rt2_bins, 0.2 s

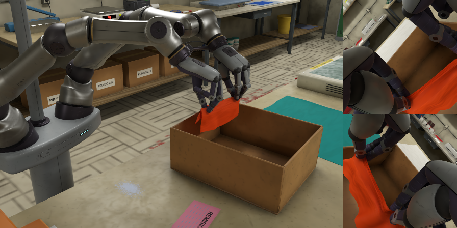R 713 -2 195, 11 -2 -99, 96 27 10, 0, tips 16 43 138, 23 58 139, 6 56 138, -11 28 71. L 751 119 196, 20 6 -98, -91 39 -16, 0, tips 17 -44 137, 23 -58 138, 6 -55 137, -11 -28 71. Camera 1109 -880 608, -46 78 -42, 86 50 0

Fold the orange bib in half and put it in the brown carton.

0 128 128 128 128 128 128 255 128 128 128 128 128 128 128 128 128 128 128 128 128 128 128 128 128 128 255 128 128 128 128 128 128 128 128 128 128 128 128
